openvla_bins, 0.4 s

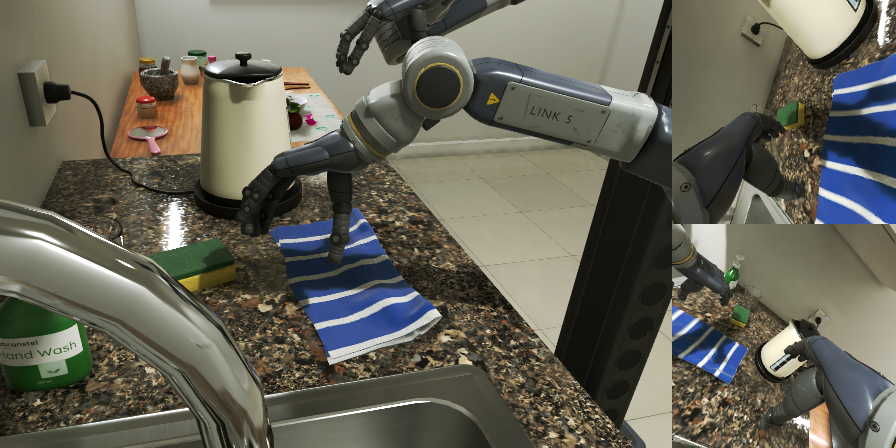R 71 -230 828, -18 88 44, -96 -4 -29, 96, tips 15 -12 123, 21 105 125, 4 106 125, -13 107 122, -28 104 102. L -45 16 638, -23 94 24, 88 31 -37, 85, tips 15 4 124, 21 -96 125, 4 -97 126, -12 -98 122, -28 -98 106. Camera 413, 3 -88 -48

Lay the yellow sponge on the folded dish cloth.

128 128 128 128 128 128 255 128 128 128 128 128 128 128 128 128 128 128 128 128 128 128 96 122 139 106 167 160 225 128 128 128 128 128 128 128 128 128 128 128 128 128 128 128
